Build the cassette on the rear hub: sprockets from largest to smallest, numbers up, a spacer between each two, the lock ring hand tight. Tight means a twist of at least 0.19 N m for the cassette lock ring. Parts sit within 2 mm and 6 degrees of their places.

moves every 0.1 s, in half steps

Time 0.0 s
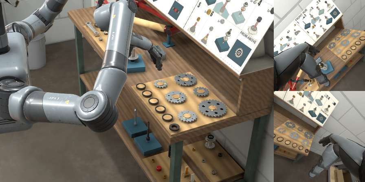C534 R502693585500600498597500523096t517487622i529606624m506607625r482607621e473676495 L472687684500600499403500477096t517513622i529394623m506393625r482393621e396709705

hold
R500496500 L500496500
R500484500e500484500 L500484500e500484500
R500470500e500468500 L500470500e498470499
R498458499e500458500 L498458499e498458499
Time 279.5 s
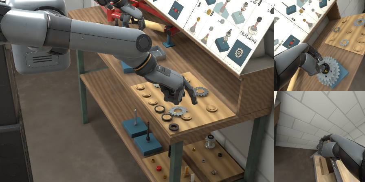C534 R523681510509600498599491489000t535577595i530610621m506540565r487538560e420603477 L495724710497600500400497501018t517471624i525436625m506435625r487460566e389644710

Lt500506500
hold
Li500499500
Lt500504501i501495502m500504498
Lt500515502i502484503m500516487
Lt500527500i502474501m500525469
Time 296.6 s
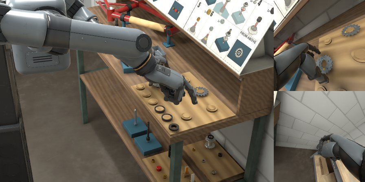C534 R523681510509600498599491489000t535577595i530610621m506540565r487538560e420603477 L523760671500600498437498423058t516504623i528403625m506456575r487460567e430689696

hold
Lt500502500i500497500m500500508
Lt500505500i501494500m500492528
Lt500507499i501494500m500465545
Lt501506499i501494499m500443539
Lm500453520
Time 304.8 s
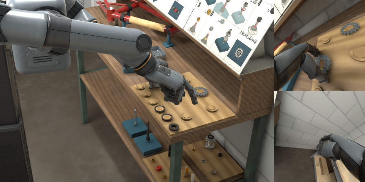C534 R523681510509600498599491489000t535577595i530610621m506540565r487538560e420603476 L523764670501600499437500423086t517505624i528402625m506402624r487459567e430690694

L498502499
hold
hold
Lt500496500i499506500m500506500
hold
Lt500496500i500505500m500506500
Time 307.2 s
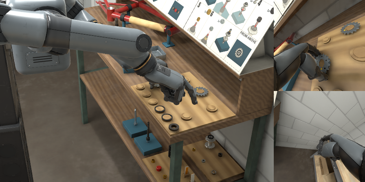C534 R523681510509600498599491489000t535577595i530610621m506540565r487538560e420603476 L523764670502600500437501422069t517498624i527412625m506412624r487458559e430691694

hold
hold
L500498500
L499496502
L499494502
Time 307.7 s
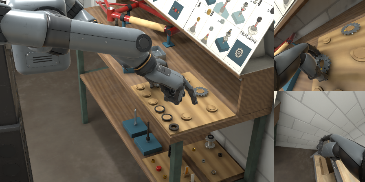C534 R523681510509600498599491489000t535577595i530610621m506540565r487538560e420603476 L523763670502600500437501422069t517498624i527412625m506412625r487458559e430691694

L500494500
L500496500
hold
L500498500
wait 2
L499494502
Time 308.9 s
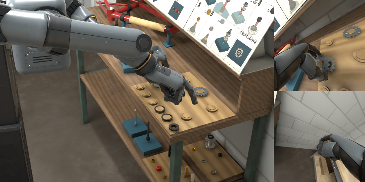C534 R523681510509600498599491489000t535577595i530610621m506540565r487538560e420603476 L522757672502600500436501424069t517498624i527412625m506412625r487458559e428688697

L493474510502504501500
L491474514502506501500
L490476513499506502500
L490476513499506502500
L490478515500506500500
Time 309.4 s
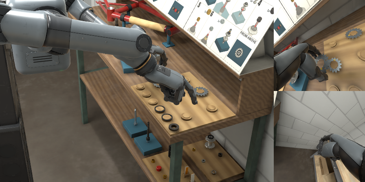C534 R523681510509600498599491489000t535577595i530610621m506540565r487538560e420603476 L519750675501600500431501427069t517498624i527412625m506412625r487457558e425683702

L490478517500506500500
L490478517500506500500
L488478516502506501500
L488480516502506501500
L487482518500506500500
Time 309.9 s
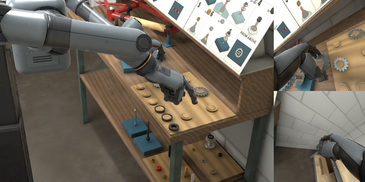C534 R523681510509600498599491489000t535577595i530610621m506540565r487538560e420603476 L516744680501600501427502431069t517498624i527412625m506412625r487457558e421677706

L487482518499506502500
L487482518499508502500
L486480520500508500500
L484482519500508500500
L485482517502506501500e484462515
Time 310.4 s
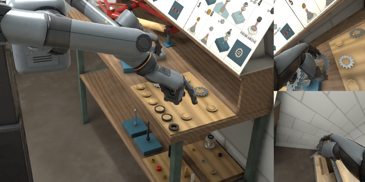C534 R523681510509600498599491489000t535577595i530610621m506540565r487538560e420603476 L512739685501600501423501437069t517498624i527412625m506412625r487457558e415669710

L485480517502506501500
L486480520500508500500
L486480520500508500500
L488482521500508500500
L488484521499508502500
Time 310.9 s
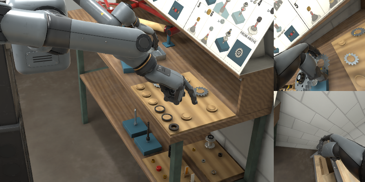C534 R523681510509600498599491489000t535577595i530610621m506540565r487538560e420603476 L509734691501600501418501443069t517498624i527412625m506412625r487457558e411658713

L486484520502508501500
L485484522502508501500
L484486524500508500500
L484488524500508500500
L485490522500508500500
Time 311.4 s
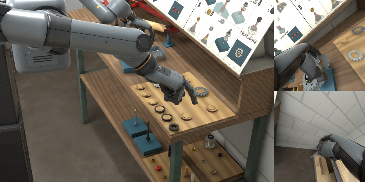C534 R523681510509600498599491489000t535577595i530610621m506540565r487538560e420603476 L505731696500600502414501448069t517498624i527412625m506412625r486457558e407647714

L485494522500508500500
L483496523502510501500
L482498525501510503500
L482498525500508500500
L482498525500508500500
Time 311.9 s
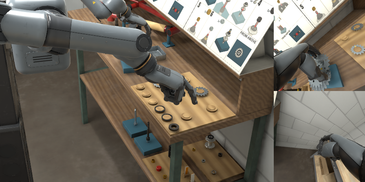C534 R523681510509600498599491489000t535577595i530610621m506540565r487538560e420603476 L500730704500600503410501457069t517498624i527412625m506412625r487457558e404637714

L484498525500510500500
L484498525500510500500
L483500523502510501500
L485500522502508501500
L486504520500506500500
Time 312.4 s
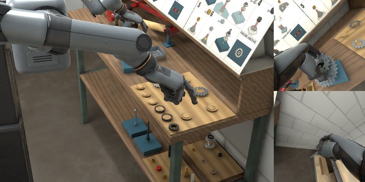C534 R523681510509600498599491489000t535577595i530610621m506540565r487538560e420603476 L496730710500600504406501465069t517498624i527412625m506412625r486457558e403629712

L490510515500506500500
L493512510
L494508508500502500500
L496504503
hold
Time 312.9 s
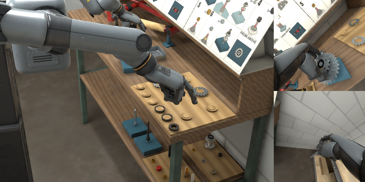C534 R523681510509600498599491489000t535577595i530610621m506540565r487538560e420603476 L494732712500600504405501467069t517498624i527412625m506412625r487457558e402629712

hold
L498500499505502503500
L497502501510502502500
L500502500508502502500
L501502498
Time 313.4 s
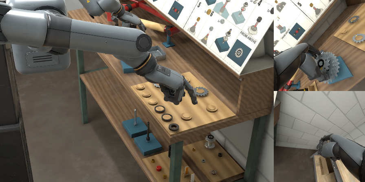C534 R523681510509600498599491489000t535577595i530610621m506540565r487538560e420603476 L494732712499600509405502469069t517498624i527412625m506412625r486457558e402630713

L501502498
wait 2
L500500500
hold
L500502500t499494500
hold
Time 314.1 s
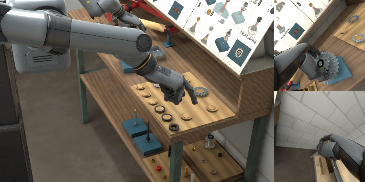C534 R523681510509600498599491489000t535577595i530610621m506540565r487538560e420603476 L494733712499600509405502469069t517498624i527412625m506412625r486457558e402631713

hold
hold
hold
L500500500
hold
hold
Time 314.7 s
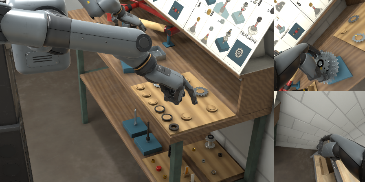C534 R523681510509600498599491489000t535577595i530610621m506540565r487538560e420603476 L494733712499600509405502469069t516498623i527412625m506412625r487457558e402631713

L500500500499498502500t501494501
L500500500499496502500
L500500500499496502500
L500502500499496502500
hold
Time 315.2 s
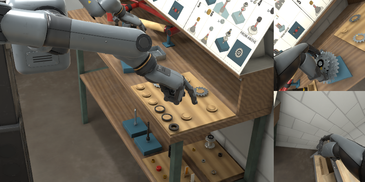C534 R523681510509600498599491489000t535577595i530610621m506540565r487538560e420603476 L494733712497600508406500466069t516498624i527412625m506412625r487457558e402632713

L500500500500496500500
L500498500500498500500
L498500499500502500500
L498500499500504500500
hold
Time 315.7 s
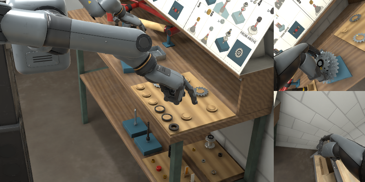C534 R523681510509600498599491489000t535577595i530610621m506540565r487538560e420603476 L494733712497600508406500466069t516498624i527412625m506412625r487457558e402632713

hold
Lt501495500i500503500
Lt500498500i500501500m500501500
Lt500501500i500499500m500499500
Lt500501500i500499500m500499500
L501500498t500502500i500498500m500498500
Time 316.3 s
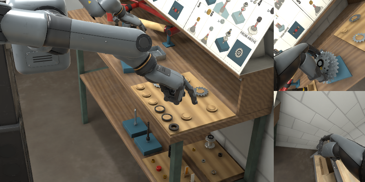C534 R523681510509600498599491489000t535577595i530610621m506540565r487538560e420603476 L494733712497600508406500466072t516499624i527411625m506411625r487457558e402632713

Lt500503500i500498500m500497500
Lt500502500i500498500
Lt500500501i500496500m500496500r500501502
Lt501500500i500495500m500496500r500501505
L499498502t500502500i500495500m500495500r500501505
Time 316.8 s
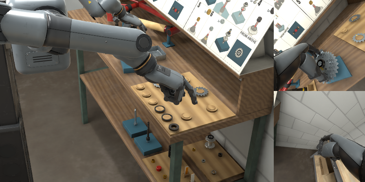C534 R523681510509600498599491489000t535577595i530610621m506540565r487538560e420603476 L494733712497600508406500466080t517501624i528405625m506405625r487459561e402632713

L499496502500502500500m500497500r500501505
L500488500496502498500r500501504
L500478500495504497500t500499500i500502500m500502500r500501503
L501470498492506498500t500496501r500500501
L501470498492508498500t500499500r500500501
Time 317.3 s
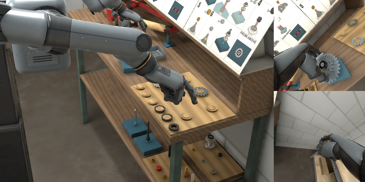C534 R523681510509600498599491489000t535577595i530610621m506540565r487538560e420603476 L494728712499600504405500470080t517501624i528405625m506405625r487460566e403626712

L503480499495506497500t500498500i500502500m500501500
Lt500495501i500503501m500503500r500500498
Lt500501500i500500501m500501500r500501500
Lt500502499i500499500m500499500r500500501
L499500497r500500501
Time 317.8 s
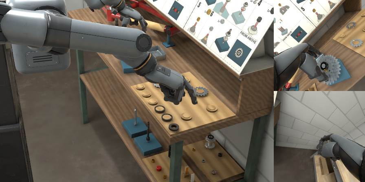C534 R523681510509600498599491489000t535577595i530610621m506540565r487538560e420603476 L494727712500600502404500472078t517501624i528406625m506406625r487460567e403622711

L503500488t501500500m500501500
L508500475500502500500t500499500m500501500
L514500456500506500500t500496500i500501500m500502500
L519504441500506500500t500499500m500501500
L522508431500506500500t500498500i500501500m500502500
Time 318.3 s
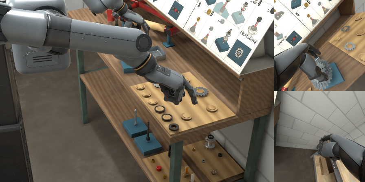C534 R523681510509600498599491489000t535577595i530610621m506540565r487538560e420603476 L497727703500600502403500475075t517498624i528406625m506407625r487460567e403627712

L523510423498508499500t500496500i500503500m500504500r500500497
L523512418497508501500t500499500i500499500m500501500r500500501
L525512419500508500500t500496500i500502500m500502500r500500499
L526518422500508500500t500501500m500499500r500500502
L524524425500508500500t500500499m500501500e528578498
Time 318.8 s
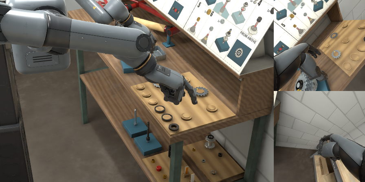C534 R523681510509600498599491489000t535577595i530610621m506540565r487538560e420603476 L504732679499600501402500483070t517496624i528409625m506410625r487460566e406647714

L526530426498508499500t500499500i501500500m500502500r500500501
L526534426498508499500t500494500i500501500m500503500r500500498
L525536430498506499500t500498500i500501500m500501500r500500499
L524532432498506499500i500502500m500501500r500500501
L525530430500508500500i500503500r500500501
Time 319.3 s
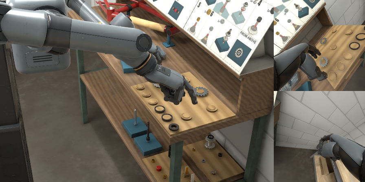C534 R523681510509600498599491489000t535577595i530610621m506540565r487538560e420603476 L511741659500600500401500489066t517494623i527410625m506412625r487460567e415669710

L527528429500508500500t499500500i500502500m500501500
L526526426498508499500t500497500m500501500e545554470
L527524424498508499500t500493500i500501500m500503500r500500498
L527524424500506500500t500499500m500501500r500499500
L524526425498506499500t500496500i500503500m500503500r500500499
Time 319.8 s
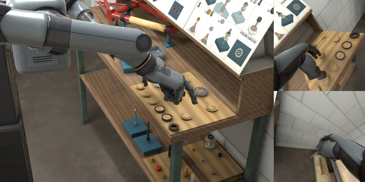C534 R523681510509600498599491489000t535577595i530610621m506540565r487538560e419603477 L518748639499600500400499496060t517490623i527413625m506414625r487459566e427684700

L523530429498508499500t500502500m500501500r500500501
L521536432500508500500t500501500m500501500e539532459
L519538442500506500500i500502500
L514540456498504499500i500501500
L507534470
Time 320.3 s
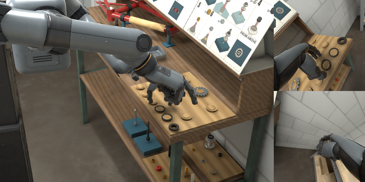C534 R523681510509600498599491489000t535577595i530610621m506540565r487538560e420603476 L522758623499600499400499502059t517491623i527416625m506415625r487460567e436693689

L502526481498502499500
L502514492
L501504498
hold
hold
L499504502
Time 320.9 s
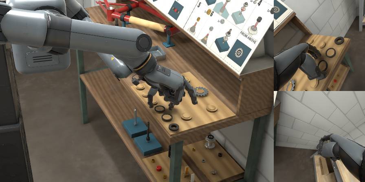C534 R523681510509600498599491489000t535577595i530610621m506540565r487538560e420603476 L523761622499600498400499502059t517491623i527416625m506415625r487460567e437695687

L497508501
L497512501
L499514502
L501512503
hold
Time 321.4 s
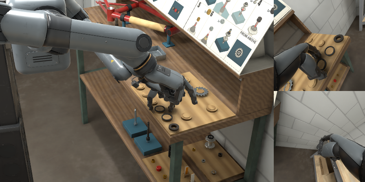C534 R523681510509600498599491489000t535577595i530610621m506540565r487538560e420603476 L523764622499600498400499502059t517491623i527416625m506415625r487460567e436696686

L500502500
Lt500497500i500503500m500503500
Lt500495500i500505500m500505500
Lt500495500m500505500
Lt500496500i500505500m500505500
Lt500496500i500505500m500505500
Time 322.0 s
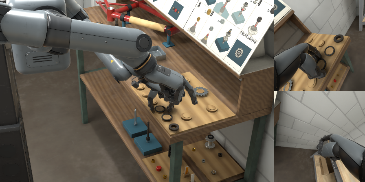C534 R523681510509600498599491489000t535577595i530610621m506540565r487538560e420603476 L523764622499600498400499502047t517485624i526422625m506421625r487460567e436696686

Lt500496500i500505500m500505500
Lt500496500i499505500m500505500
Lt500501500i499505500m500505500
Lt500502500i499505500m500505500
Li500501500m500505500
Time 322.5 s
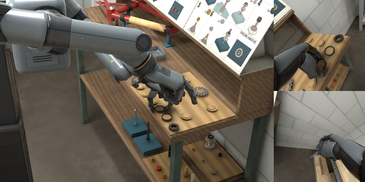C534 R523681510509600498599491489000t535577595i530610621m506540565r487538560e420603476 L522764622499600498400499502040t516486624i526429625m506429625r487460567e436696686

Lm500505500
Lm500505500
Lt500495500i500503500m500501500
Lt501490499i500505499m500501499r500500498
Lm500501499r500500497
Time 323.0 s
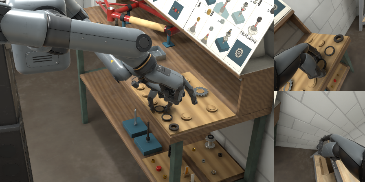C534 R523681510509600498599491489000t535577595i530610621m506540565r487538560e420603476 L522764622499600498400499502038t517484624i526430625m506431625r487460565e436696686

Li500504499m500504499
L502500501t500493500r500500497
Lt500494500m500504499r500500497
L502498501m500503499
Lr500499498
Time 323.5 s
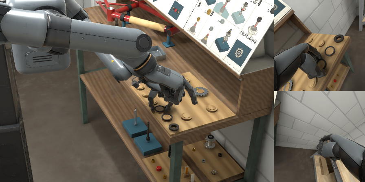C534 R523681510509600498599491489000t535577595i530610621m506540565r487538560e420603476 L523764622499600498400499502038t516485624i526430625m506431625r487460561e436696686

L502498501i500503500
hold
L500496500
hold
L500494500
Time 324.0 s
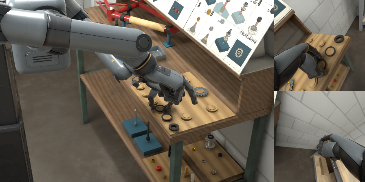C534 R523681510509600498599491489000t535577595i530610621m506540565r487538560e420603476 L523763622499600498400499502038t516485624i526430625m506431625r487459560e436696686

L500492500
L499488502
L499488502
L500492500
hold
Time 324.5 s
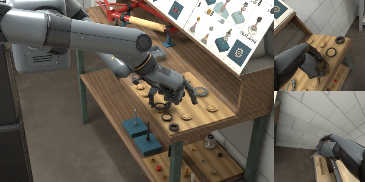C534 R523681510509600498599491489000t535577595i530610621m506540565r487538560e420603476 L523760622499600498400499502038t516485624i526430625m506431625r487459560e436695687

hold
hold
L498490504
L498480508
L496472514e501484521
L495464520
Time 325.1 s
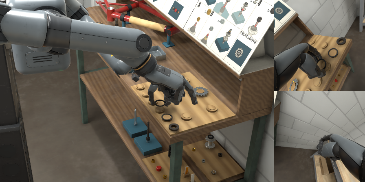C534 R523681510509600498599491489000t535577595i530610621m506540565r487538560e420603476 L523758623499600498400499502038t516485624i526430625m506431625r487459560e436693689

L491462529
L487462536
L485466541
L484470543
L486474544
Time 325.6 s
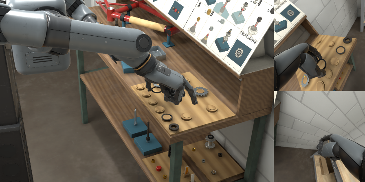C534 R523681510509600498599491489000t535577595i530610621m506540565r487538560e420603477 L519747634500600498400500502038t516485624i526430625m506431625r487459560e431686698

L483476545
L484478548
L483480550e475454530
L484480552
L485480550499500502500
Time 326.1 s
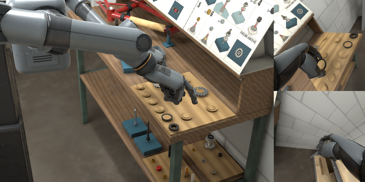C534 R523681510509600498599491489000t535577595i530610621m506540565r487538560e420603476 L515741647500600498400500503038t516485624i526430625m506431625r487459560e423675706

L483480550
L483480550
L483480550
L484480552
L484478552
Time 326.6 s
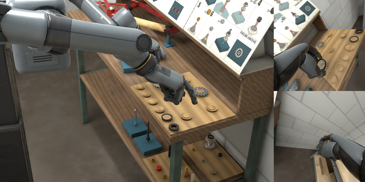C534 R523681510509600498599491489000t535577595i530610621m506540565r487538560e420603476 L511736660499600498400499503038t516485624i526430625m506431625r487459560e416662712

L485478550
L485478550
L483478550497500501500
L483480550
L483482550
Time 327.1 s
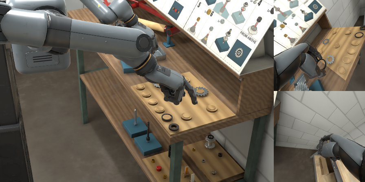C534 R523681510509600498599491489000t535577595i530610621m506540565r487538560e420603476 L507730674499600497400499503038t516485624i526430625m506431625r487459560e409646714

L482484551
L482486551
L481490553
L481494555
L482498556
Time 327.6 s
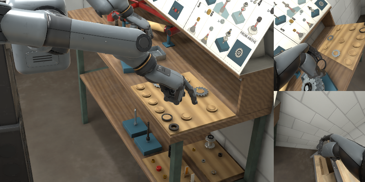C534 R523681510509600498599491489000t535577595i530610621m506540565r487538560e420603476 L502726689499600497400499503038t516485624i526430625m506431625r487459560e405632713

L483502554
L481504553
L483502554
L484502552
L485504550
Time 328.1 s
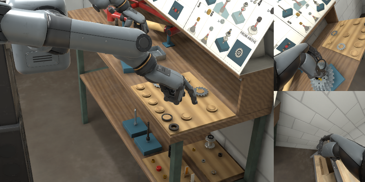C534 R523681510509600498599491489000t535577595i530610621m506540565r487538560e420603476 L497727704499600497400499503038t516485624i526430625m506431625r487459560e404625712

L486510544
L489514532
L492518521t501493499
L496518514
hold
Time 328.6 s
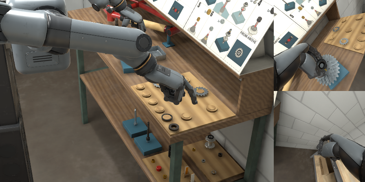C534 R523681510509600498599491489000t535577595i530610621m506540565r487538560e420603476 L495731712499600497400499503037t517484624i526430625m506431625r487459560e404626712

L499502502i500504499r500500499
L500500500
hold
Li500503499
L500502500r500500501
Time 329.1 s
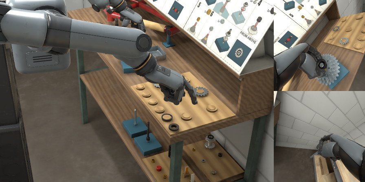C534 R523681510509600498599491489000t535577595i530610621m506540565r487538560e420603476 L495731712498600497400499503037t517485624i526430625m506431625r487459559e404626712

L500504500
L500504500498500499500t500494499
L500504500
hold
L500502500
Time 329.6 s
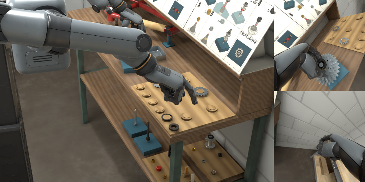C534 R523681510509600498599491489000t535577595i530610621m506540565r487538560e420603476 L495732713499600496400499503038t516485623i526430625m506431625r487459560e404627712

L500502500
hold
L498502499
hold
hold
